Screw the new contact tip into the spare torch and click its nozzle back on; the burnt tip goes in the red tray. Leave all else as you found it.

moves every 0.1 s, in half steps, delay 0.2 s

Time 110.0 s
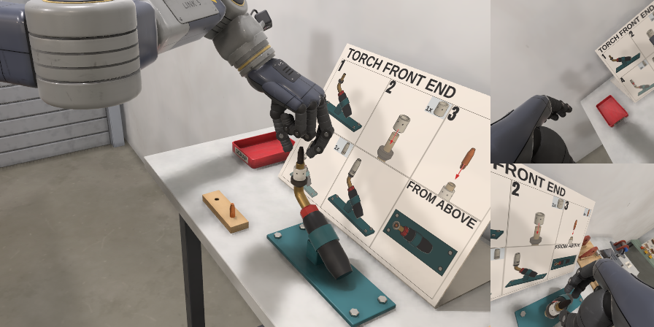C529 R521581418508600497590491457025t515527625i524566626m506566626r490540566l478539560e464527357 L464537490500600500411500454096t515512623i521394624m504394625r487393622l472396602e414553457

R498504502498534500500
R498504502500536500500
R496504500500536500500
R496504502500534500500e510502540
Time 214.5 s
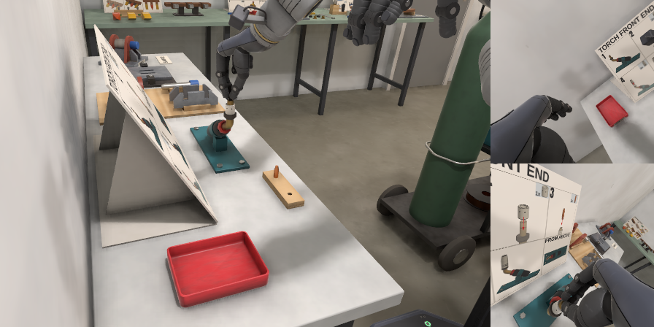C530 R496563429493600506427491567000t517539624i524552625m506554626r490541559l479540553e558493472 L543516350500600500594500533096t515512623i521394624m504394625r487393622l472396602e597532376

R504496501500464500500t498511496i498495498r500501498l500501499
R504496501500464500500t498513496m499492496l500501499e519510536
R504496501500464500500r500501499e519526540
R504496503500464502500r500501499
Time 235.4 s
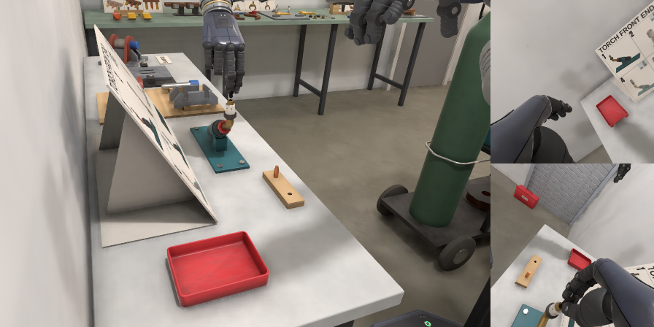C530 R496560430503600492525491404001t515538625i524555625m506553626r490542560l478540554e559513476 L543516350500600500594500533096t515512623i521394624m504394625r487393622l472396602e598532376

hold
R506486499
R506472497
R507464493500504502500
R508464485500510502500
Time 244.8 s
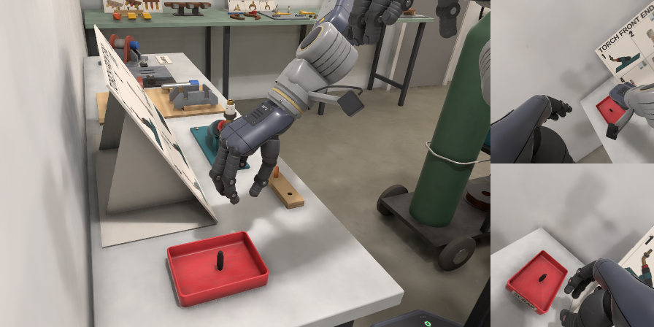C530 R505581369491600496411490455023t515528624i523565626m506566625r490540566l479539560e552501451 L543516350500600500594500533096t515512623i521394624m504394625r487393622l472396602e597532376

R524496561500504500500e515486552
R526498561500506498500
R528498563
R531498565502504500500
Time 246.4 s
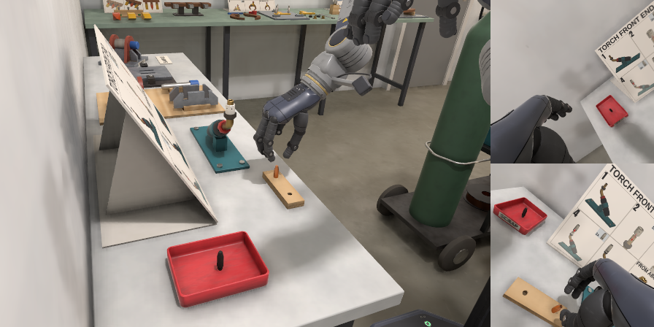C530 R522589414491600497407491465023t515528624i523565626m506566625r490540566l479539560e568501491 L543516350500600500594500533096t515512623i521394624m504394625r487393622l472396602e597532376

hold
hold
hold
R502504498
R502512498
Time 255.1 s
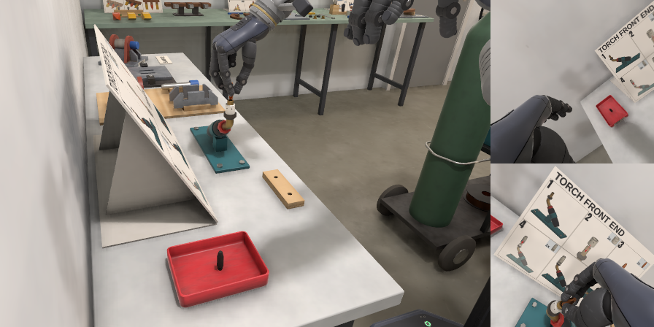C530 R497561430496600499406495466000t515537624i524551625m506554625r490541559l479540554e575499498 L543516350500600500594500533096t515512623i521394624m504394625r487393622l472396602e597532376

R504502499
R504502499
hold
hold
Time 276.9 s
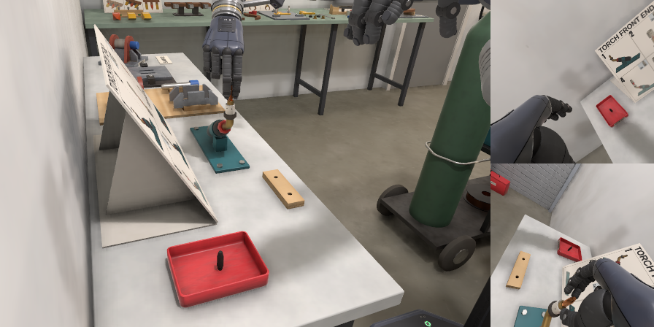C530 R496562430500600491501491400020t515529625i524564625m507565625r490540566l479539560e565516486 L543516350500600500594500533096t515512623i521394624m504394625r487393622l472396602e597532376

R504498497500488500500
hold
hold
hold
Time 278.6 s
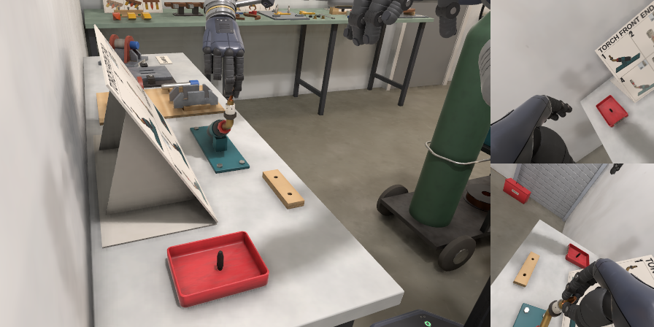C530 R496562430501600492517491402001t515539624i524554625m506556625r490540564l479539557e561516480 L543516350500600500594500533096t515512623i521394624m504394625r487393622l472396602e597532376

hold
Rr500501498l500500498
hold
R504498497500504500500
R506498497500512500500r500501499l500501499e510496515
R506498497500522500500
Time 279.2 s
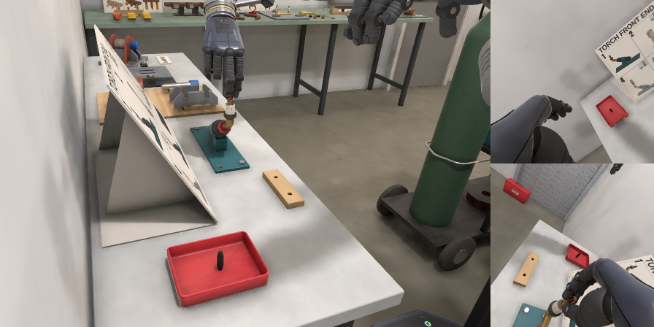C530 R496562430501600491517491402002t515538624i523554625m507556625r490541560l479540554e561516480 L543516350500600500594500533096t515512623i521394624m504394625r487393622l472396602e597532376

R504498499500530500500
R504498499500534500500
R506498499500536502500
R506498499500536502500
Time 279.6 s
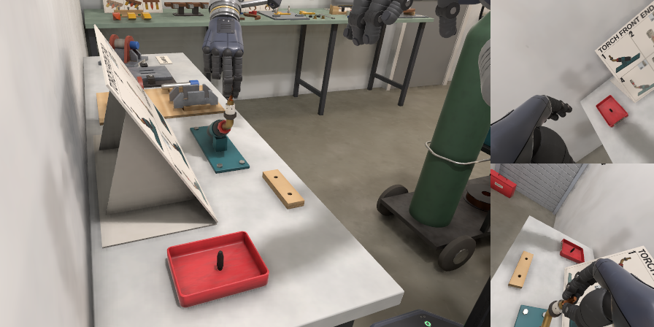C530 R496563430500600491502491400002t515538624i523554625m507556625r490541559l479541553e564516486 L543516350500600500594500533096t515512623i521394624m504394625r487393622l472396602e597532376

R504498499500536500500e522496527
R504498499500536500500t501508498r499501499
R504496499498536500500t501507498i500499500
R504498499500536500500
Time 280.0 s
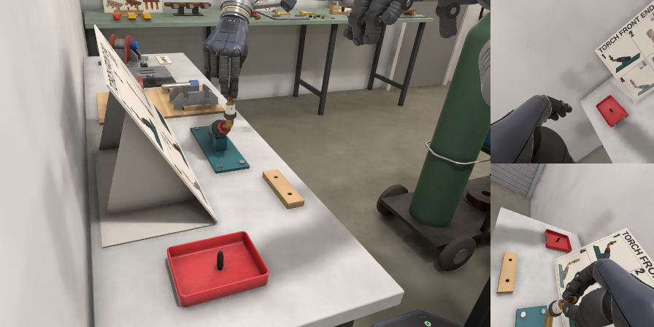C530 R496563430498600492475492403002t514538624i523554625m507556625r490541559l479541553e571516494 L543516350500600500594500533096t515512623i521394624m504394625r487393622l472396602e597532376

R504498497500538500500m499495498e519476520
R504498497500538502500t501506498i500498499
R504496499500536502500
R504498499500536500500
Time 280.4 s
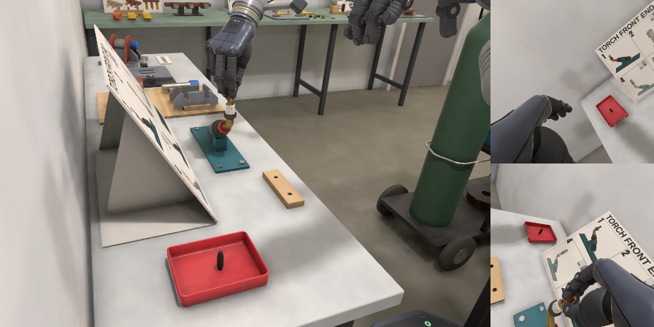C530 R497563430496600493449491414002t514539624i524555625m507556625r490542558l478541553e575513499 L543516350500600500594500533096t515512623i521394624m504394625r487393622l472396602e597532376

R504498497500536500500
R504496497500536500500e502450500
R506496499500536500500
R506498497500536500500
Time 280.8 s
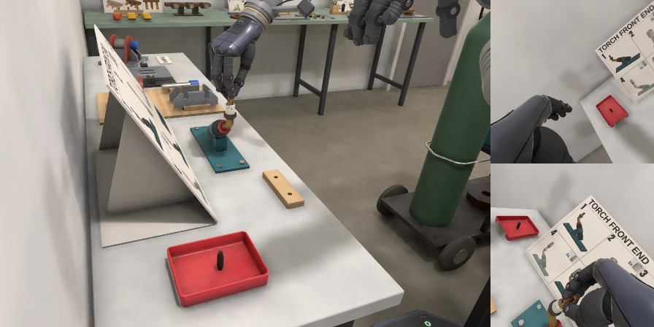C530 R497563430494600494428491431001t515539624i524555625m506555625r490542558l478541553e578506501 L543516350500600500594500533096t515512623i521394624m504394625r487393622l472396602e598532376

R504498497500536500500
R504496497500538500500
R504496497500538500500e486488484
R504498497500536500500
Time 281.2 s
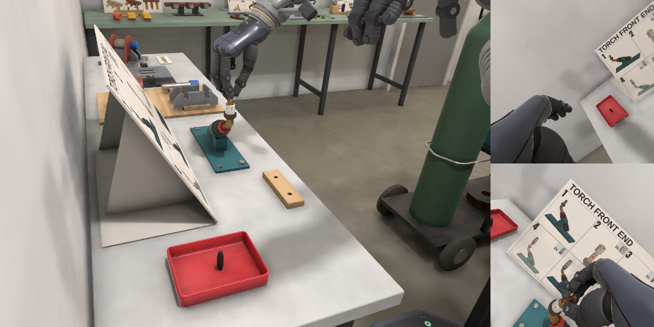C530 R497563430492600496414491450001t515540624i524555625m506555625r490542558l478541553e577495499 L543516350500600500594500533096t515512623i521394624m504394625r487393622l472396602e597532376

R502498498500536500500
R502498498500538500500
R502498498500538500500
R502496498500536502500
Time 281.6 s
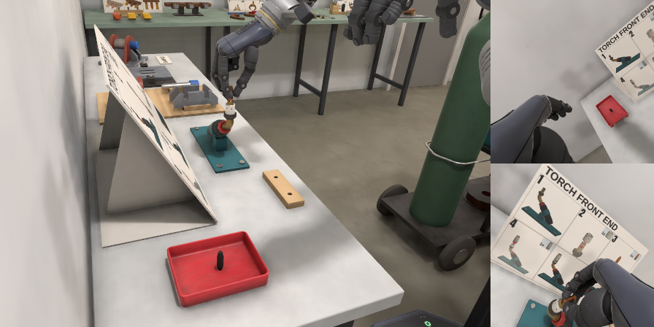C530 R497563430492600498403491479000t515540624i524555625m506555625r490542558l478541553e575493496 L543516350500600500594500533096t515512623i521394624m504394625r487393622l472396602e597532376

R502496498500536502500
R502496498500536500500
R502496498500536500500
R502496498500536500500t501507498i499497499e473498463
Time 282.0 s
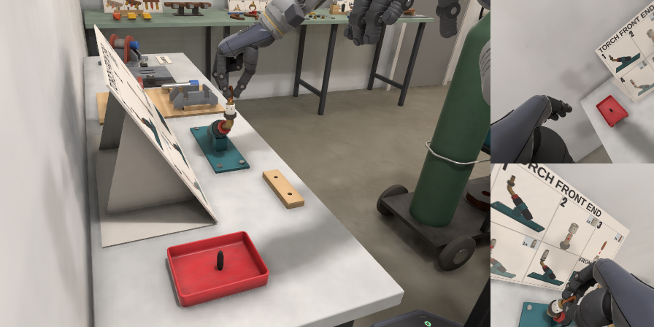C530 R497563430491600501401491507000t515539624i524555625m506555625r490542558l478541553e570493492 L543516350500600500594500533096t515512623i521394624m504394625r487393622l472396602e597532376

R502496498500538500500t501508498i499496499r500500499l500500499
R502496500500536500500
R502496500500536500500t501509497r500501498l500500498
R500496502502536500500t501507498i499497499e477500461
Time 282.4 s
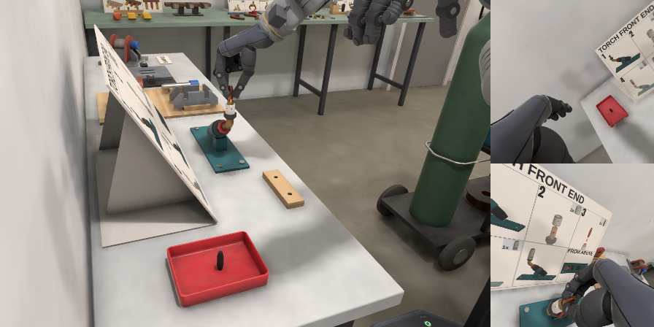C530 R497562429491600503406491534000t515539624i524554625m506554625r490542558l478541553e565493485 L543516350500600500594500533096t515512623i521394624m504394625r487393622l472396602e597532376

R500496502502536500500t501508497
R502498502502536500500t502509497
R502498502500536500500
R502498502500536500500
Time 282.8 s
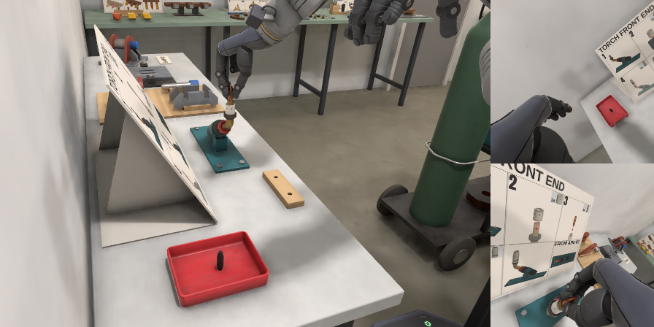C530 R497562429493600505419491558000t514539624i524554625m506554625r490543556l478541551e560494478 L543516350500600500594500533096t515512623i521394624m504394625r487393622l472396602e597532376

R502498502502536500500e482502458
R502498502502538500500e484496454
R502498502500538500500
R502498502500536500500
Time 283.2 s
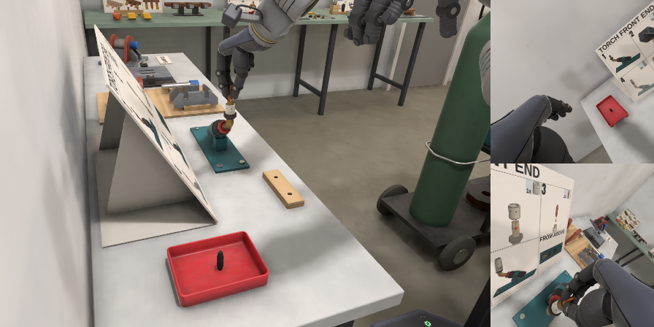C530 R497562429494600507438491578000t515539624i524554625m506554625r490543556l478541551e557496470 L543516350500600500594500533096t515512623i521394624m504394625r487393622l472396602e597532376

R502498502500536500500
R502498502500532500500
R503498504500524500500e492504473
R503498504502516500500
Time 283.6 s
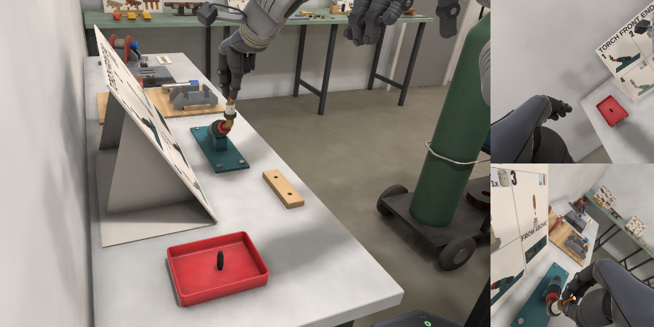C530 R496562429496600508459491591000t515539624i524554625m506554625r490543556l478541551e554498462 L543516350500600500594500533096t515512623i521394624m504394625r487393622l472396602e597532376

hold
hold
hold
Rt501508497i499498499m500499499
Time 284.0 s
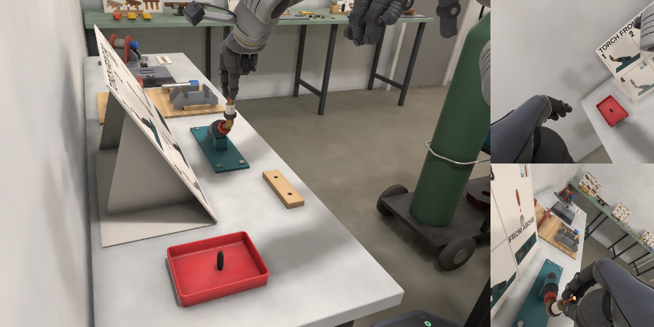C530 R496562429497600509475491596000t515539624i524554625m506554625r490543556l478541551e553498458 L543516350500600500594500533096t515512623i521394624m504394625r487393622l472396602e598532376

Rt501501499i500503500m500503500r500498504l500500501
Rt501493500i501509501m500509501r500496505l501498505
Rt501491500i501510500m500510501r500498505l501498508
Rt500492500i499508500r500500503
Rr500500502
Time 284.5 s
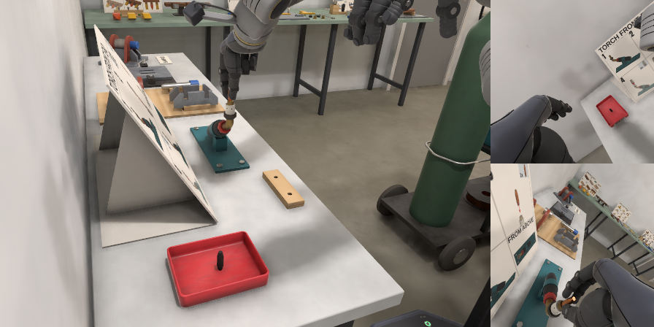C530 R496562430497600509475490596010t515534624i525559625m506559625r490540560l478540554e553498458 L543516350500600500594500533096t515512623i521394624m504394625r487393622l472396602e598532376

Rt500499500i499501500r500500502
Rr500500502
Rr500500502
Rr500500502
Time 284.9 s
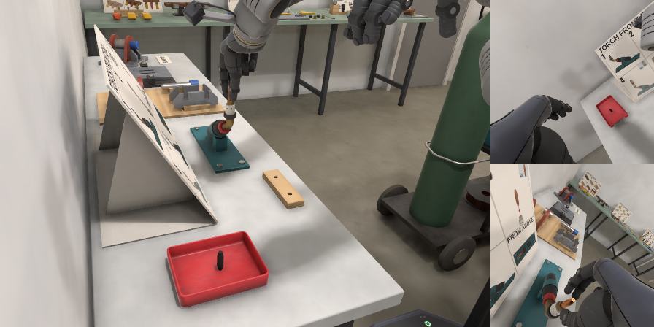C530 R496562430498600509474491596021t515529624i523564625m506564625r490540563l479539559e553498458 L543516350500600500594500533096t515512623i521394624m504394625r487393622l472396602e598532376

R504498499500496500500r500500502
R504498497500488500500
R504498497500480500500
R504498499500470500500
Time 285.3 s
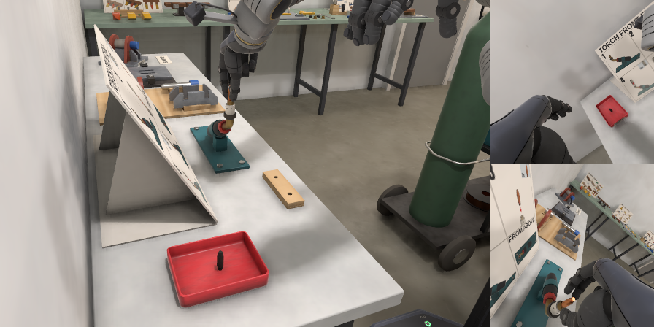C530 R496563430497600509472491596020t515529624i524564625m506564625r490540566l479539559e553498458 L543516350500600500594500533096t515512623i521394624m504394625r487393622l472396602e598532376

R504496501500464500500
R504496499498464500500
R504498499498464500500e512486531
R504498497500464500500
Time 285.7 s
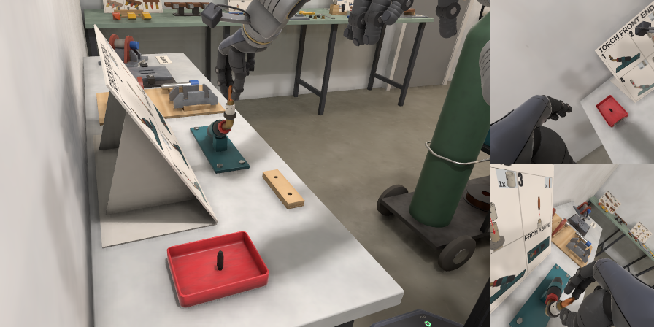C530 R496562430496600508451491586020t515529624i524564625m506564625r490540566l479539559e555496464 L543516350500600500594500533096t515512623i521394624m504394625r487393622l472396602e598532376

R504498497500464502500
R506498499500464502500
R504498499500464500500
R502498500500464500500e516492528
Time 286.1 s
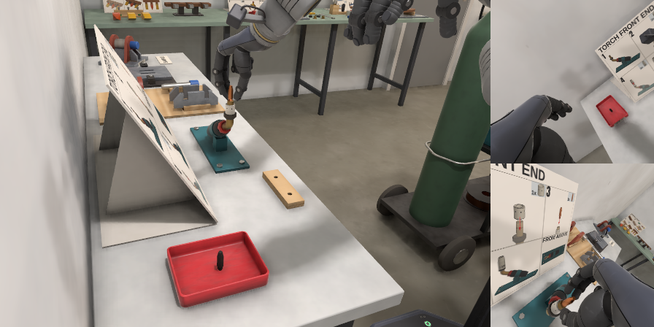C530 R497562430493600506429491570020t515529624i524564625m506564625r490540566l479539559e558494472 L543516350500600500594500533096t515512623i521394624m504394625r487393622l472396602e597532376

R502496502500464500500
R504498501500464500500
R506498499500464500500e519518538
R506498499500464500500
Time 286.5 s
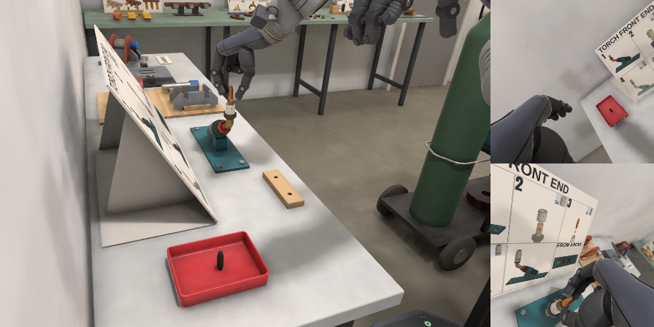C530 R497562430492600505412491547020t515529624i524564625m506564625r490540566l479539559e562492479 L543516350500600500594500533096t515512623i521394624m504394625r487393622l472396602e597532376

R504498499498464500500
R504498499498464500500
R504498499500466500500
R504498499500466500500
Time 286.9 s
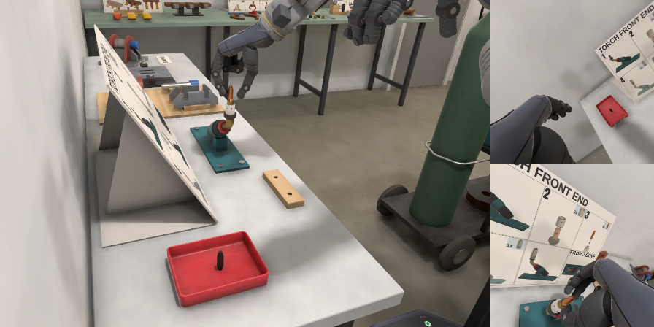C530 R497562430491600502403491521020t515529624i524564625m506564625r490540566l479539559e567494488 L543516350500600500594500533096t515512623i521394624m504394625r487393622l472396602e597532376

R502498500500464500500
R502498500500464500500
R502498500498464500500e519502520
R502498500498464500500
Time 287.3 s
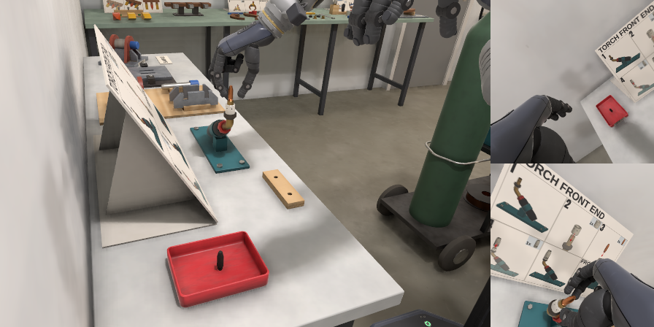C530 R497562430491600500400491498020t515529624i524564625m506564625r490540566l479539559e572495494 L543516350500600500594500533096t515512623i521394624m504394625r487393622l472396602e597532376

R502498502500464500500
R502498500500464500500
R502496500500464502500e510512511
R502498500500464502500
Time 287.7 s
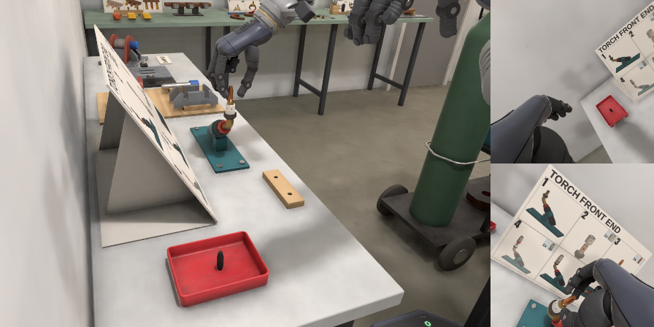C530 R497562430492600497406492468020t515529624i524564625m506564625r490540566l479539559e576496498 L543516350500600500594500533096t515512623i521394624m504394625r487393622l472396602e597532376

R502498500500464500500
R502498500500462500500
R502498500500462500500
R502498500500464500500
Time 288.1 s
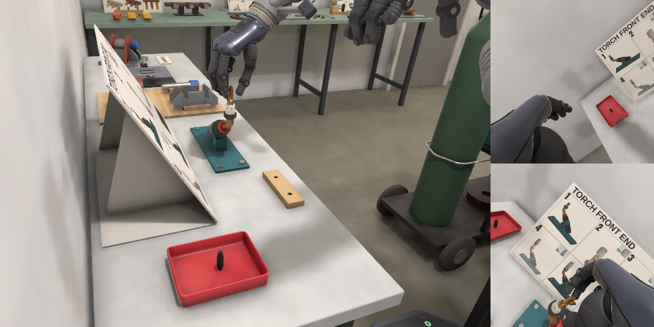C530 R497562430493600495418491443020t515529624i524564625m506564625r490540566l479539559e578500501 L543516350500600500594500533096t515512623i521394624m504394625r487393622l472396602e597532376

R502498500500464500500e491532493
R502500500502462502500
R502498498502462502500
R504498497500464500500
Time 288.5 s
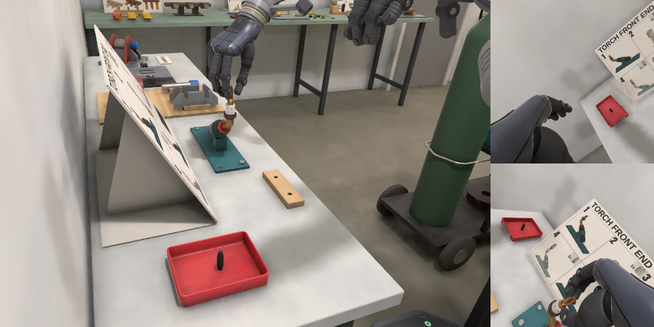C530 R497562430495600493437491423020t515529624i524564625m506564625r490540566l479539559e577509501 L543516350500600500594500533096t515512623i521394624m504394625r487393622l472396602e597532376

R504500499500464500500
R504500499500464500500e476512475
R502500500500464500500
R502500500500464500500
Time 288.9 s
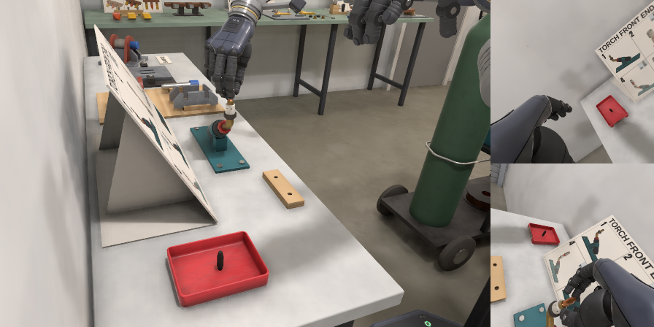C530 R497562430496600492457491410020t515529624i524564625m506564625r490540566l479539559e574515498 L543516350500600500594500533096t515512623i521394624m504394625r487393622l472396602e597532376

R502500498500464500500
R502496498500464500500
R502498500502464500500
R502498500502464500500
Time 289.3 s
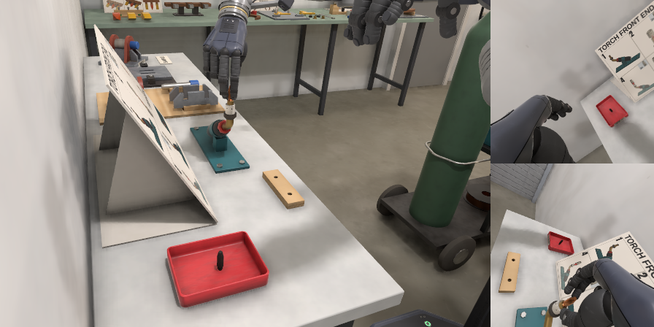C530 R496563430499600491487491401020t515529624i524564625m506564625r490540566l479539559e569517491 L543516350500600500594500533096t515512623i521394624m504394625r487393622l472396602e597532376

R502498498502468500500
R502496498500476500500
R502496500500484500500
hold
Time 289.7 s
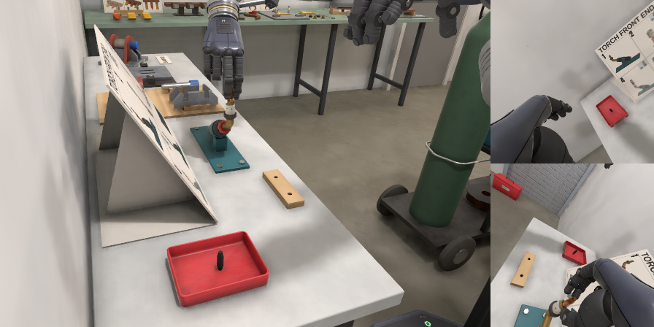C530 R496563430501600491510491401020t515529624i524564625m506564625r490540566l479539559e563516483 L543516350500600500594500533096t515512623i521394624m504394625r487393622l472396602e597532376

hold
hold
Rt500504500i500496500m500495500
R506498497
Rt500504500i500496500m500495500e498494498
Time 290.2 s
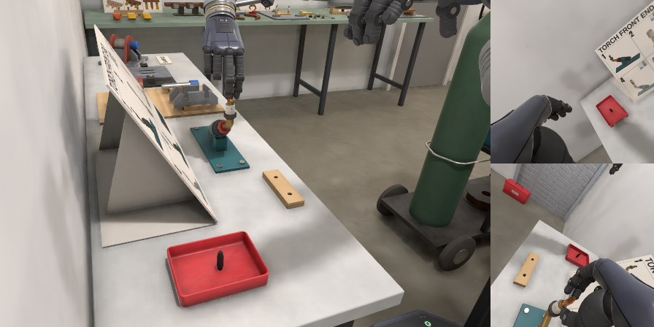C530 R496562430502600491517491402020t515529624i524564625m506564625r490540566l479539559e561516480 L543516350500600500594500533096t515512623i521394624m504394625r487393622l472396602e597532376

Rt500504500i500496500m500495500
Rt500504500i500496500m500495500
Rt500504500i500495500m500495500
Rt500504500i500495500m500499499
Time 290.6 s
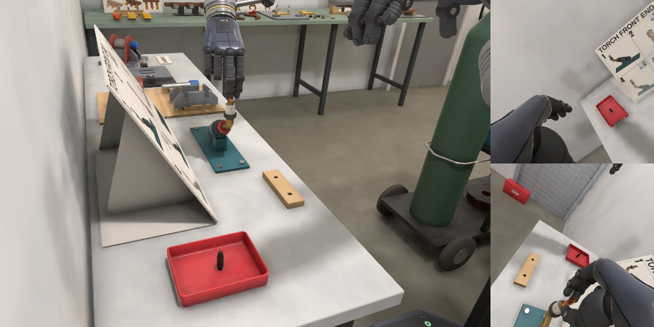C530 R496562430502600492517491402010t515534624i524560625m506558626r490540566l479539559e561515480 L543516350500600500594500533096t515512623i521394624m504394625r487393622l472396602e597532376

Rt500502500i500495500
Rt500499500i500495500
Rt500504499i499499499m500496499r500500499
Rt500506498m500494499r500500497l500500498
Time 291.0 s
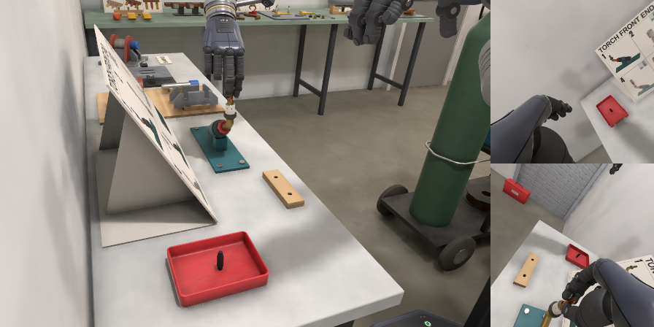C530 R496562430502600492517491402003t516537625i524554626m506557626r490540566l479539559e561515480 L543516350500600500594500533096t515512623i521394624m504394625r487393622l472396602e597532376

Ri499500499
Rt500506498i500498499m500495498r500500497l501500497
Rr500500497
Rl501501498
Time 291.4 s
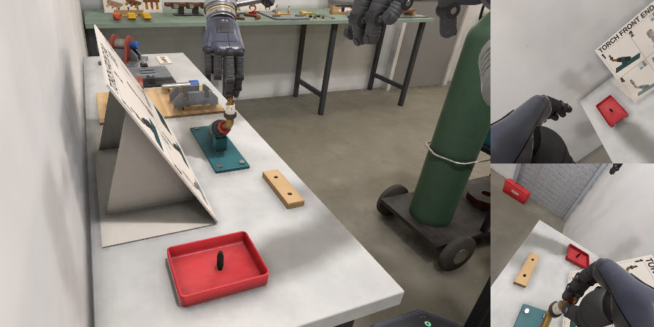C530 R496562430502600492517491402002t516538624i523553625m506556626r490540564l478539558e561515480 L543516350500600500594500533096t515512623i521394624m504394625r487393622l472396602e597532376

R504498499r500501497l500501498
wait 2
R504500499500504502500
R504500499500512502500
R504498499500520500500i500499500r500501499l500500499
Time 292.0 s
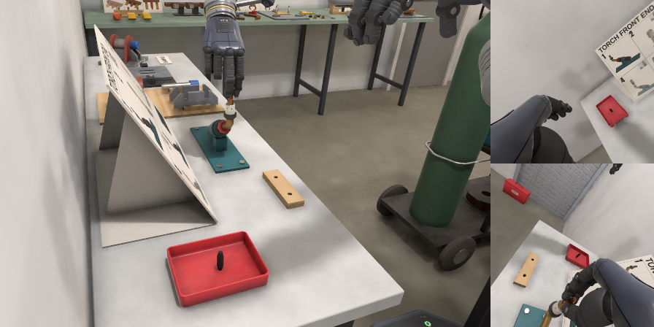C530 R496562430502600492517491402001t516538624i524552625m506556626r490541560l479540554e561515480 L543516350500600500594500533096t515512623i521394624m504394625r487393622l472396602e597532376

R504498499500530500500
R504498499500536500500
R506498499500536500500e527502535
R506498499500536500500
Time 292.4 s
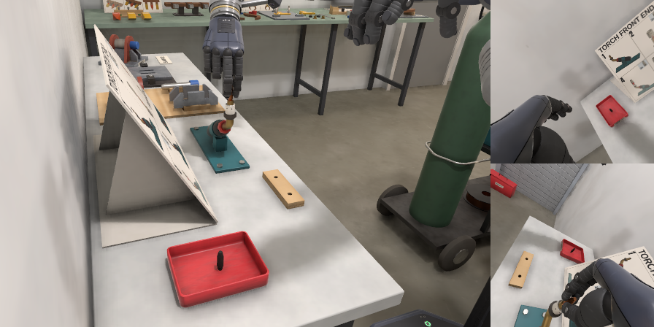C530 R496562430500600492502492400001t516538624i524552625m506556626r490541559l478540554e565516486 L543516350500600500594500533096t515512623i521394624m504394625r487393622l472396602e597532376

R506496499500536500500m500494497
R506498499500536500500t500507498i499499499m500493497r500501499l500501499e524494527
R506498499500536502500r500501498
R506498499500536502500t501508498l500501498
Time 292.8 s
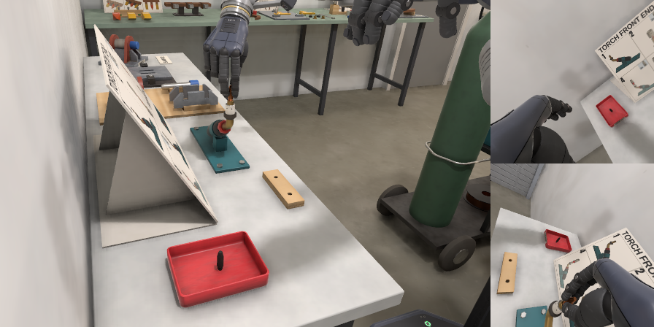C530 R497562430498600492475492404001t515538624i524552625m506556626r490542559l478540553e571517494 L543516350500600500594500533096t515512623i521394624m504394625r487393622l472396602e597532376

R504498499500536500500t501507498m499492496e514480516
R504498499500536500500r499501499
R504498497500536500500
R504498499500536500500
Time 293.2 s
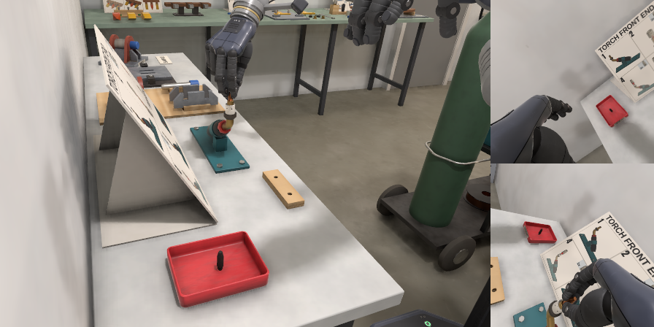C530 R497562430496600493450491414001t515539624i524553625m507556626r490543557l478542552e576513499 L543516350500600500594500533096t515512623i521394624m504394625r487393622l472396602e597532376

R504498499500536500500e504456503
R504498499500536500500
R504498499500538500500t500505498m499493497
R504498499500538500500t500506498
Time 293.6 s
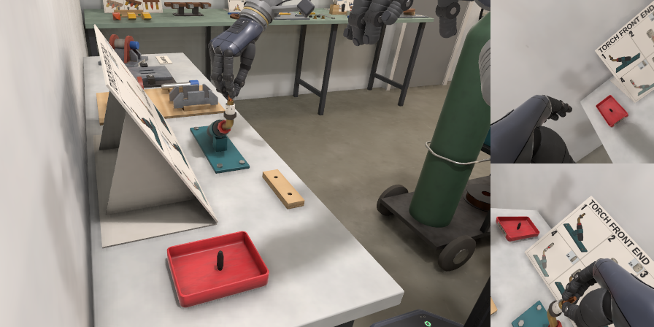C530 R497562430494600494431491429001t516539624i524553625m506556626r489543556l478542551e578506501 L543516350500600500594500533096t515512623i521394624m504394625r487393622l472396602e597532376

R504498497502536500500t500505498
R504498497502536500500t500506498
R504498497500536500500t500505499e486494488
R504498497500536500500t500504499i500498500m500495498r500499501l501500501
